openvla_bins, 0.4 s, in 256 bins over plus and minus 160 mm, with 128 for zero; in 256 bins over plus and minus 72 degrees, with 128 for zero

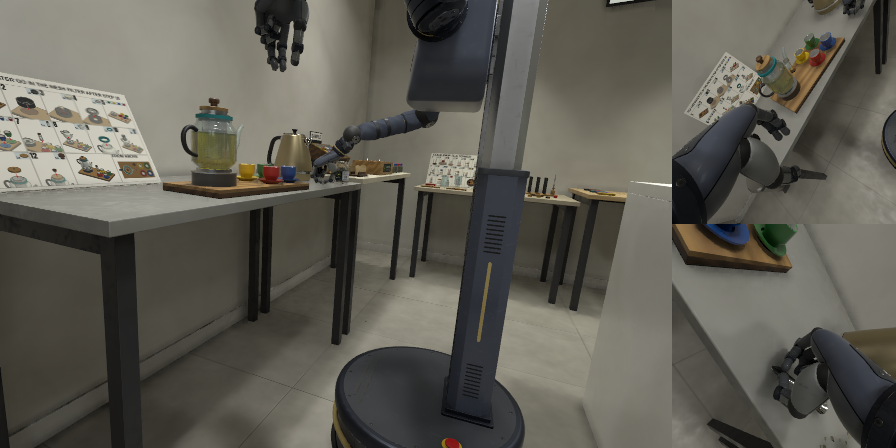R -54 -157 1456, -6 93 37, -100 -7 0, 0, tips 17 36 106, 19 54 108, 7 44 68, -10 41 61, -21 40 55. L -90 -297 671, -6 98 19, 58 19 -79, 47, tips 15 -16 125, 23 -77 125, 6 -77 126, -10 -40 66, -21 -39 59. Base. Camera 931, 7 -98 -19

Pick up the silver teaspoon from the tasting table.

146 131 116 129 107 124 1 128 129 127 128 128 128 128 128 127 128 129 127 128 128 128 128 128 128 128 128 128 124 128 128 128 128 128 128 128 128 128 128 128 128 128 128 128 128 128 128
